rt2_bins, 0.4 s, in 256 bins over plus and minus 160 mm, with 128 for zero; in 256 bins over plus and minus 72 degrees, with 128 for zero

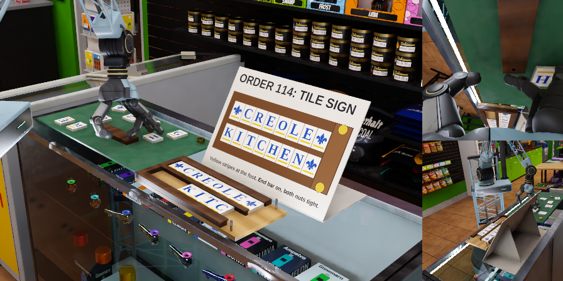R 419 270 40, 3 -26 -97, 77 63 -14, 45, tips 0 -35 158, 30 125 157, 0 33 161, -30 124 157. Camera 817 -1238 678, -7 92 -39, 100 8 1

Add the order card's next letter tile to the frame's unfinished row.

0 177 161 129 149 127 131 180 128 128 128 128 128 128 128 128 128 128 128 128
